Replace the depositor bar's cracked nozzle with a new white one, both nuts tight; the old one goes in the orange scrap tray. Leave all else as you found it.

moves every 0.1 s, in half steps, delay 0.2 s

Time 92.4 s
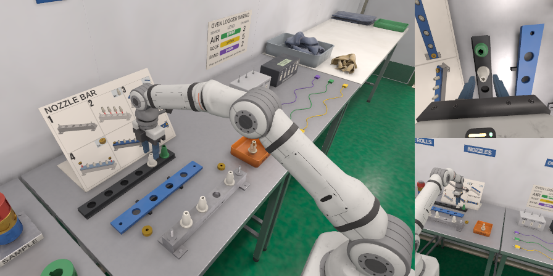C538 R450663433500600500578500438040e524582381

R502520498
hold
R500500500
R500498500500500500473
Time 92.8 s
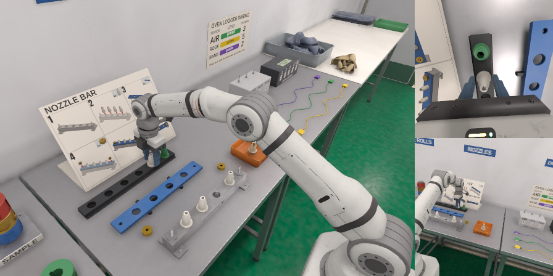C538 R450671433500600500578500438040e523584382

hold
hold
hold
hold
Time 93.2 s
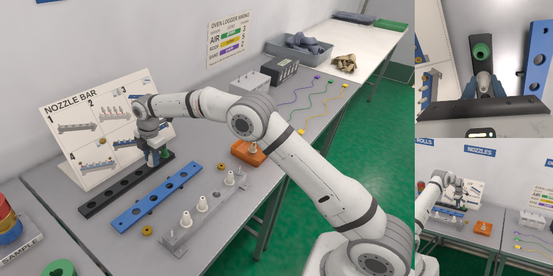C538 R450671433500600500578500438033e523584382

hold
R500500500
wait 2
R500486500
R500470500
R502448498
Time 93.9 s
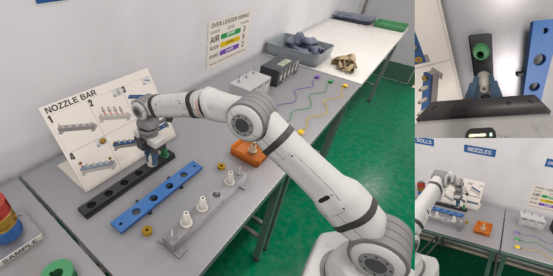C538 R450671433500600500578500438022e523584382

R508436493
R521426484
R542430473
R565446455
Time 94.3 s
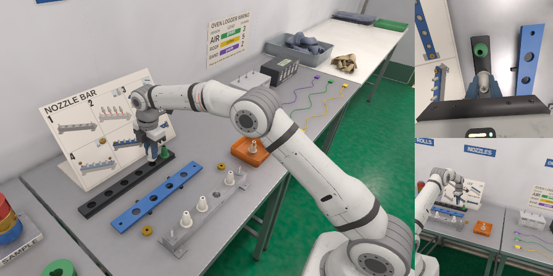C538 R451661432500600500578500438022e525581381

R582466442
R589480435
R591482435
R591482435
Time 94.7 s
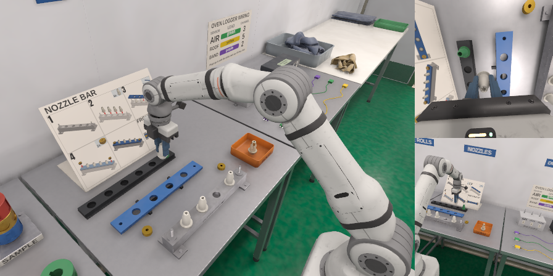C538 R464651423500600500578500438022e535565374

R593482435
R595484435
R595486435
R595486435
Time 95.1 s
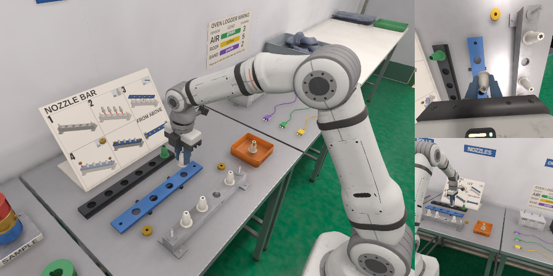C538 R482648410500600500578500438022e550550364

R590488437
R576502446
R559522460
R534548477
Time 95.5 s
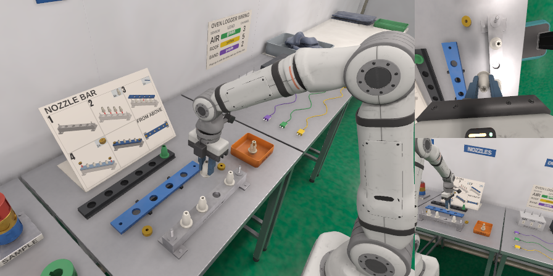C538 R501646397500600500578501438022e565540353

R515560489
R504556498
R500542500
R500520502
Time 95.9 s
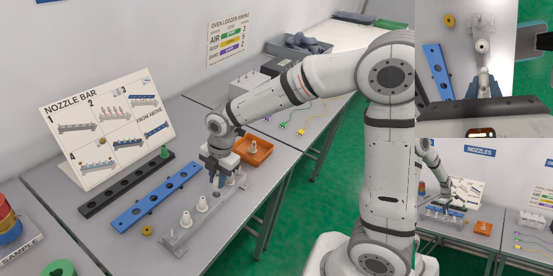C538 R507655392500600500578500438022e568539351

R500508500
R500500500
hold
hold
R502502500
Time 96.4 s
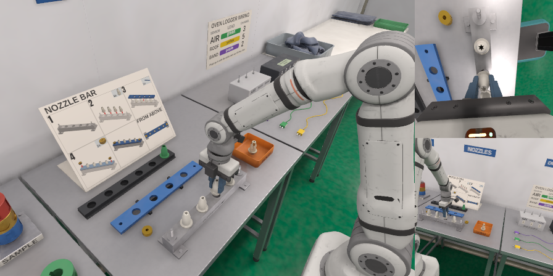C538 R507659393500600500578500438022e565540353

R502506502
R502510502
R500510500
R500508500
R500504500
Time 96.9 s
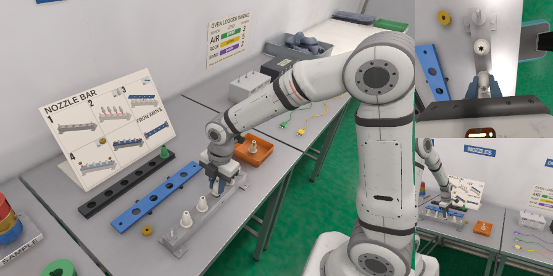C538 R507661393500600500578500437022e565540353

R500504500
R500504500
R500508500
R500510500
R500514500
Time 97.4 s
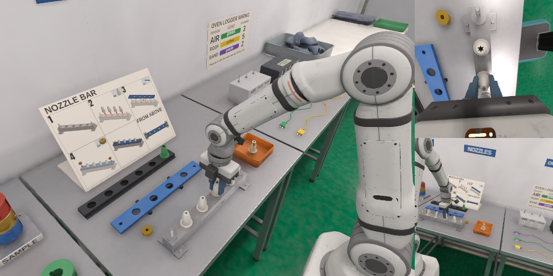C538 R507662393500600500578500438022e564541354

R498516500
R498508500
R498504500
hold
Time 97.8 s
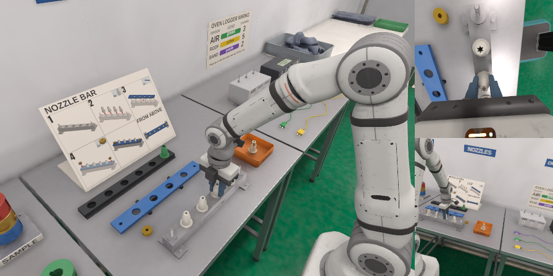C538 R508664393501600500578500438022e563541354

hold
R500500500
hold
hold
hold
R500500500500500500518
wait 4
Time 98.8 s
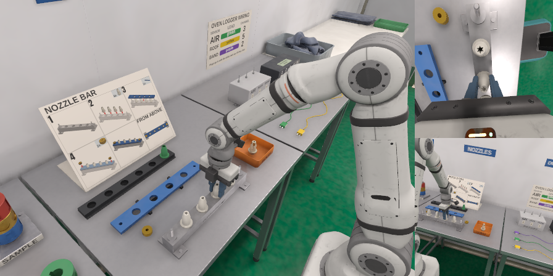C538 R508664393500600500578500438024e563541354

hold
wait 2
R498480500
R498458502500500502528
R496432500
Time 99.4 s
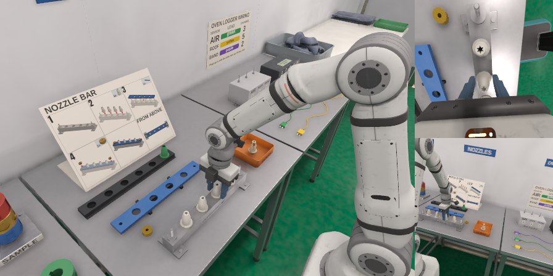C538 R508664393500600500578500438040e563541354

R492422501
R472436502
R448462506
R419488512
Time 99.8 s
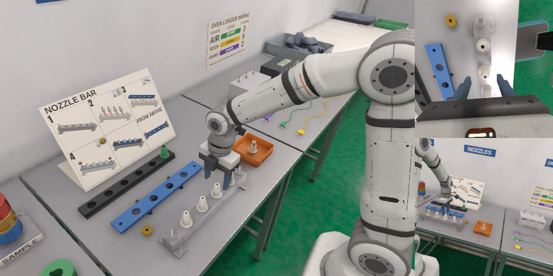C538 R507653393499600500578501438059e569539350

R397498516
R385504519
R383508519
R387518518
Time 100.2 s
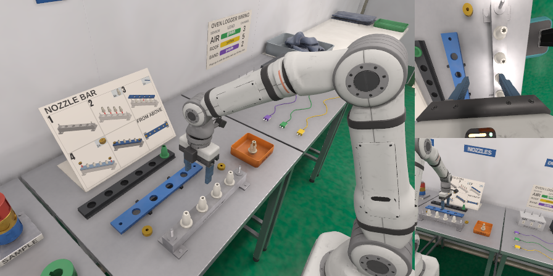C538 R489648395500600500578500438068e561542353

R397530518
R421554514500502502500
R447570510
R474566504
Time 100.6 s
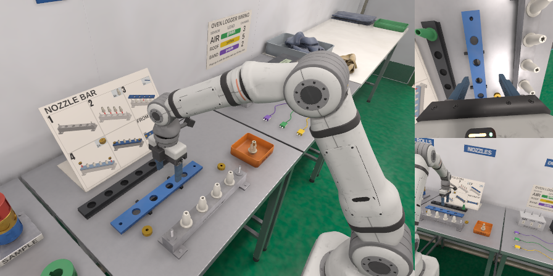C538 R468652399500600500578500437068e544552359

R492550501
R502526500
R504510500
hold
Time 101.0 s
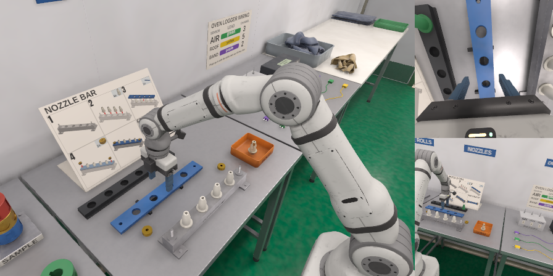C538 R463664400500600500578500437068e535559363

hold
hold
R500512500500500498500
R500526498
R498542496
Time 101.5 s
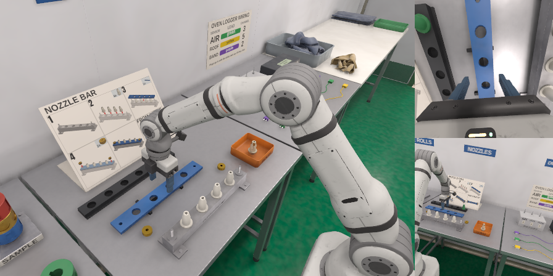C538 R463665400499600500578501437068e535559363

R500544496
R500540498
R502532498
hold
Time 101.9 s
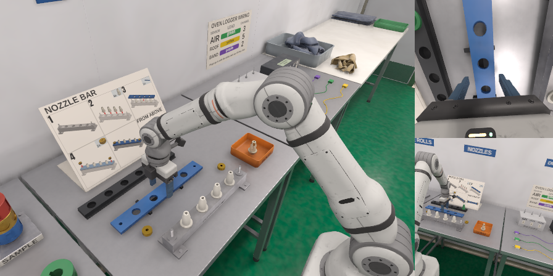C538 R463672399500600500578500437068e533562364

R500504500
hold
R500500500502500500470
hold
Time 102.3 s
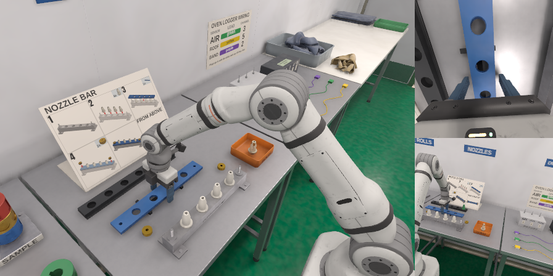C538 R463676399500600500578500437068e531564365

hold
hold
hold
hold
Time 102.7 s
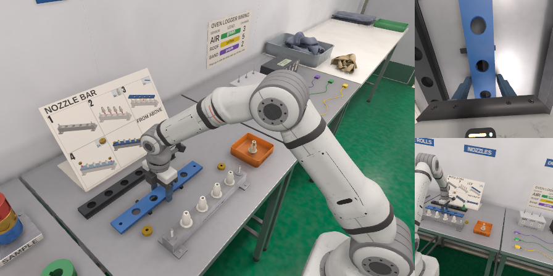C538 R463676399500600501578500437055e531563365

hold
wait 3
R500480500
R500456500
R502424500
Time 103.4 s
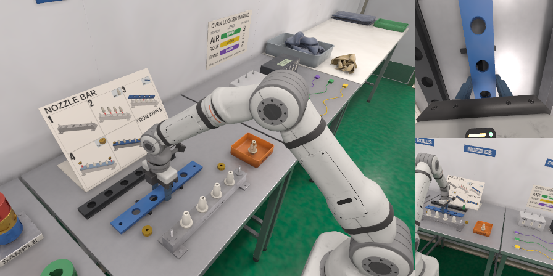C538 R463676399500600501578500437049e531563365

R506404498
R520398495
R541406489
R571432479
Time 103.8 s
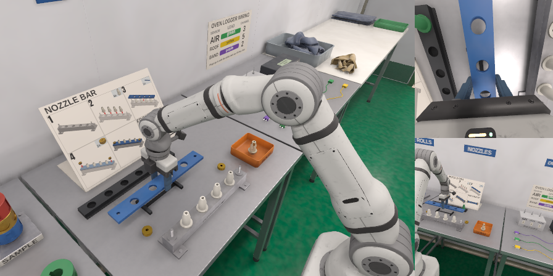C538 R463663399500600501578501437049e536558362

R594458469
R606482462
R607494462
R604502462
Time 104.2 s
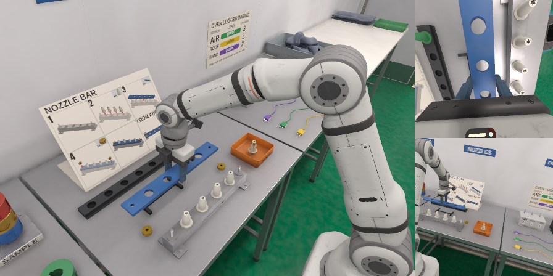C538 R478649394500600501578501437049e549548356

R592506467
R568518475
R543532485
R520538493
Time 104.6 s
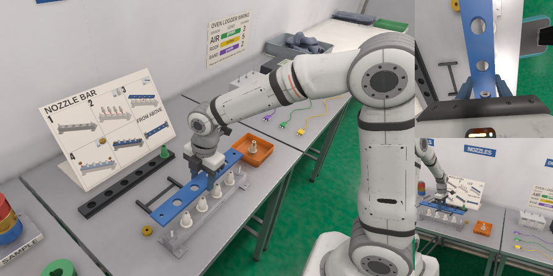C538 R498650387500600501578501437049e564540349

R508534497
R502518500
hold
R500498500
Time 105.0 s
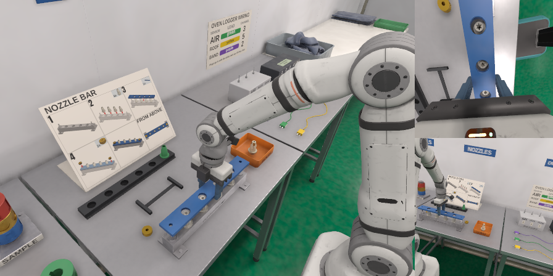C538 R502657386500600501578500437049e565540349

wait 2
R502500500
R502504500
R502506500
R500508500
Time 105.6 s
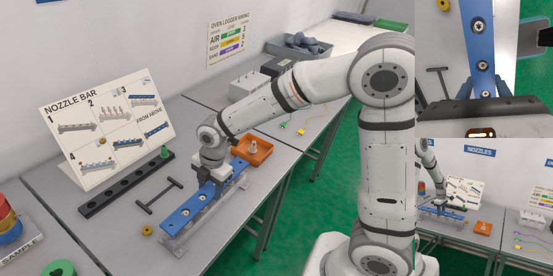C538 R502657386500600501578500437049e565540350

R500510500
R500510500
R502510500
R502510500
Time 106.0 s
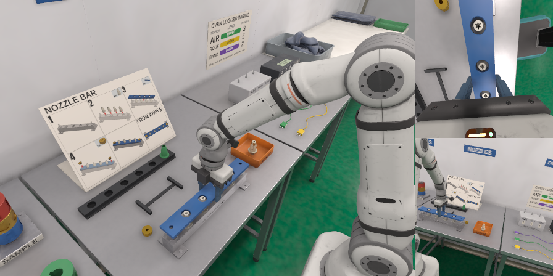C538 R502659386500600501578500437049e564540350

R502510502
R500510502
R500510500
R500510500
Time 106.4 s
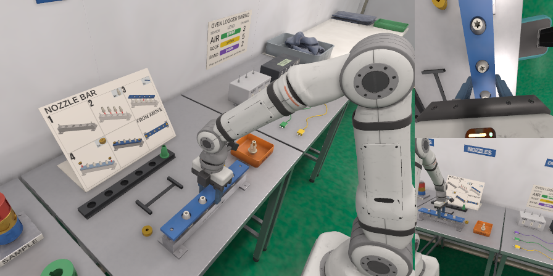C538 R502661386500600501578500437049e562541351

R500510500
R500510500
R500510500
R500508500
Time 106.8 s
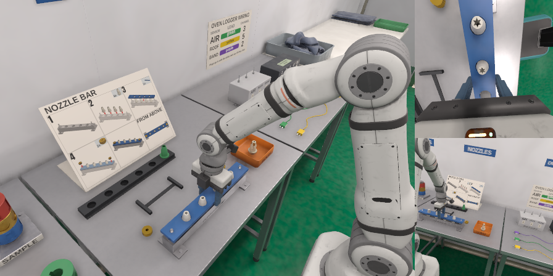C538 R502664386500600501578500437049e561541352

R502506500
R502504500
R502502500
hold
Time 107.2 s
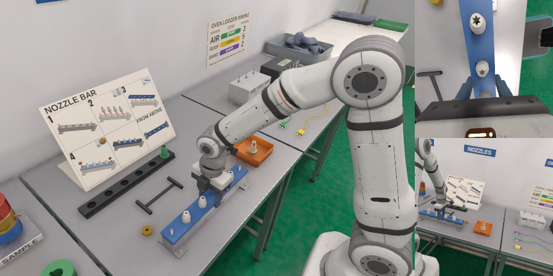C538 R502666386500600501578500437049e560542353

R500500500
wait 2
R500500500500500500514
R500500500500500500513
hold
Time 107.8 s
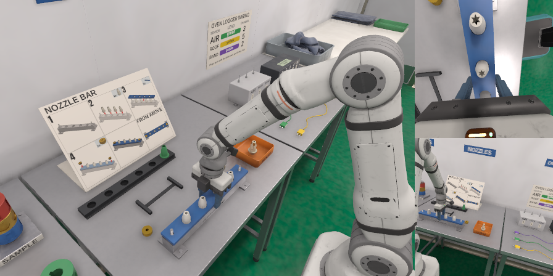C538 R502666386500600501578500437049e560542353

hold
hold
hold
R500482500
R500460500
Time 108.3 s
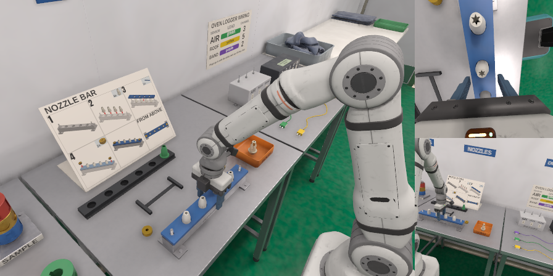C538 R502666386500600501578500437062e559542353

R500432498
R496420496500498500482
R481428489500492500500
R463448483500486500500
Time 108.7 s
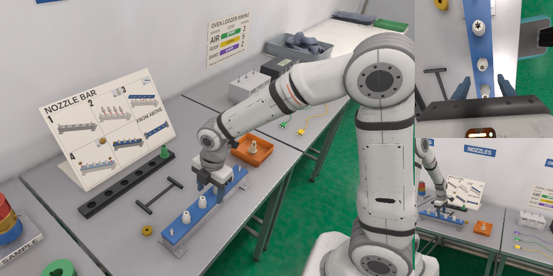C538 R502659386500600501578501437062e564540350

R438474469500478498500
R417492460498470500500
R404500453498464500500
R400502453500462500500
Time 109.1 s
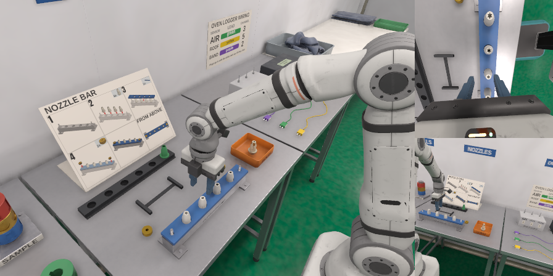C538 R493648381500600501584500446044e565539347

R400502451500462500500
R402508453500462500500
R409522457498464502500
R421540464500468502500
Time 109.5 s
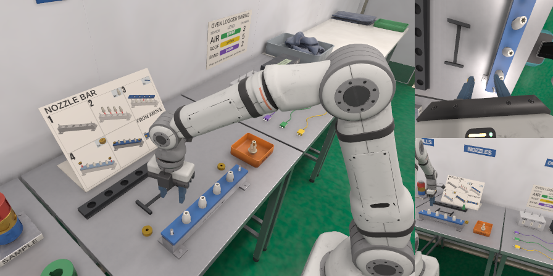C538 R473648372501600501595500470044e552544347

R444562474500478502500
R465574485500486500500
R485568493
R494550496
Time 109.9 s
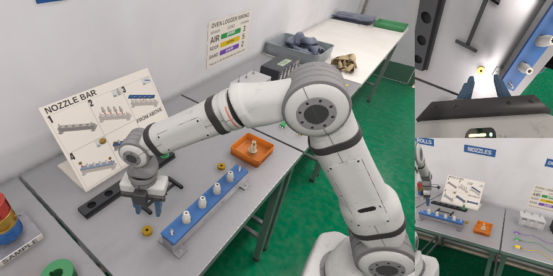C538 R459658365500600501599500489044e539552346

R500526498
hold
hold
R500498500
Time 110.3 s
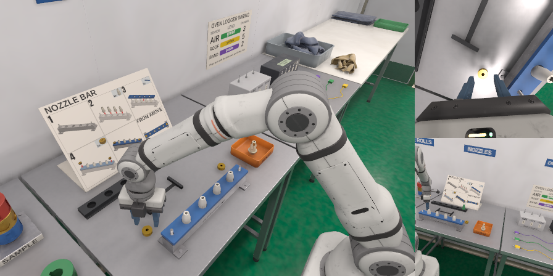C538 R458666364501600501600499491044e533556347

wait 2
R500512500
R498524500
R498540500
R498544498
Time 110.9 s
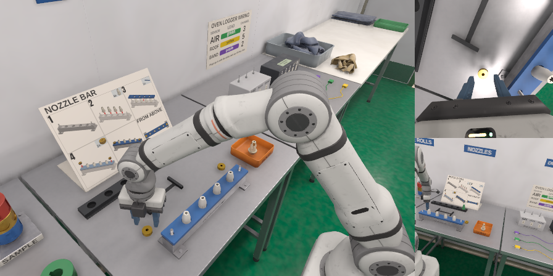C538 R458667365500600501600500491044e533556347

R498540498
R498528498
R498514500
hold
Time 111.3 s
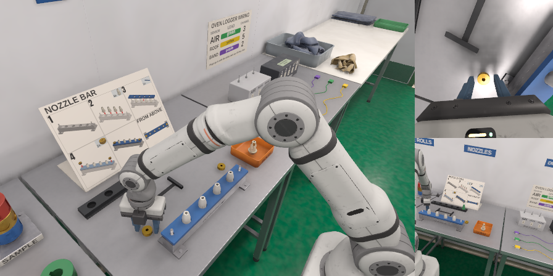C538 R457675364501600501600500491044e529560348

hold
R502498500500500502473
hold
R500500500
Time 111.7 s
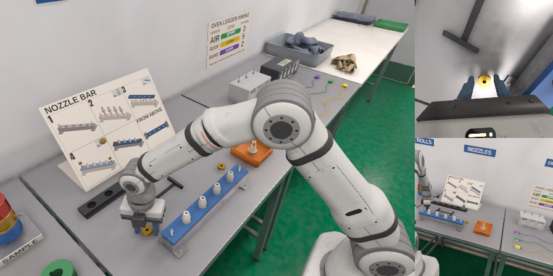C538 R457677364500600501600500491044e528561348

hold
hold
hold
hold
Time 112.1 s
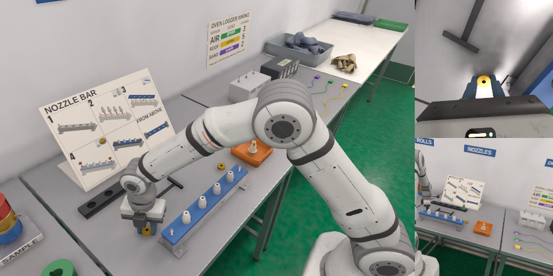C538 R457677364500600501600500491030e528560348

hold
R500480500
R498456500
R498420500
R502400498500496498500
R518398493500486498500
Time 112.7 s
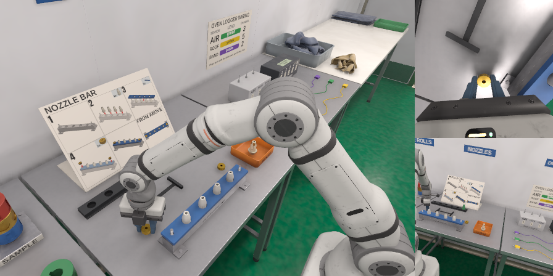C538 R457673364500600501600501491029e530559347

R533414486500476500500
R545444479500468500500
R548470472500462498500
R550490470500460498500
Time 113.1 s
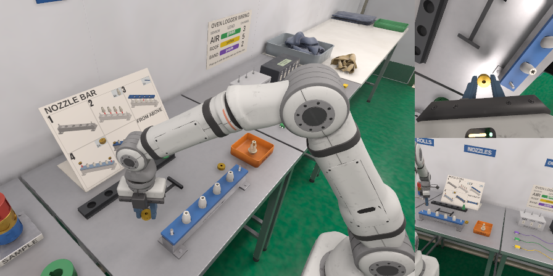C538 R460655363500600501600500499029e540551345

R550496470500460500500
R550500472498460500500
R546506475500464498500
R533518482500474498500
